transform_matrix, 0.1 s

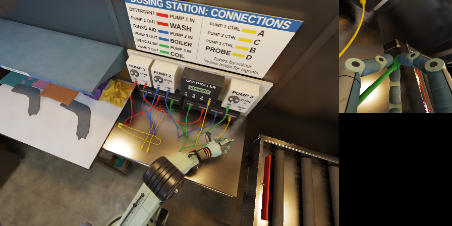R 597 -320 1014, 75 -62 -24, -48 -76 43, 11, tips 0 -13 145, 13 7 145, -13 6 145. Base. Camera 199 -141 1909, 44 20 -88, 38 -93 -2
matrix: 0.453 -0.484 0.749 0.597 0.208 -0.760 -0.616 -0.320 0.867 0.435 -0.244 1.014; gripper: 0.011; thumb: 0.000 -0.013 0.145; index: 0.013 0.007 0.145; middle: -0.013 0.006 0.145
base: 0.000 0.000 0.000

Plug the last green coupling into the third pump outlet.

matrix: 0.395 -0.377 0.838 0.616 0.286 -0.816 -0.502 -0.326 0.873 0.438 -0.215 1.030; gripper: 0.000; thumb: 0.000 -0.010 0.143; index: 0.007 0.004 0.143; middle: -0.006 0.003 0.142
